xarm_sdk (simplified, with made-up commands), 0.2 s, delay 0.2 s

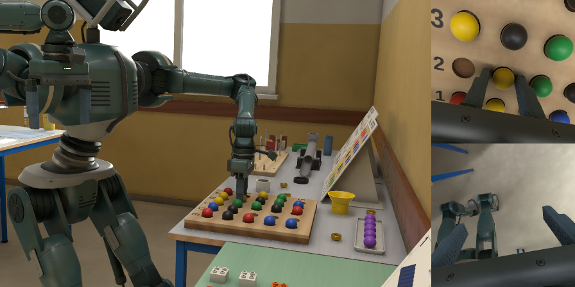R 289 -300 302, 0 0 -100, 0 -100 0, 110. L 387 256 40, 0 0 -100, 34 -94 0, 38. Base. Camera 1101 -888 431, -57 80 -17, 81 59 4
right.set_servo_cartesian([288.9, -299.9, 302.0, -180.0, 0.0, -0.1])
right.set_gripper_position(850)
left.set_servo_cartesian([386.9, 255.5, 39.7, -179.8, 0.0, 19.9])
left.set_gripper_position(297)
base.move(0.0, 0.0, 0.0)

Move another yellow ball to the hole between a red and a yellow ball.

right.set_servo_cartesian([289.0, -300.0, 302.0, -180.0, 0.0, -0.1])
left.set_servo_cartesian([371.8, 223.1, 75.3, -179.8, 0.0, 20.0])
left.set_gripper_position(336)
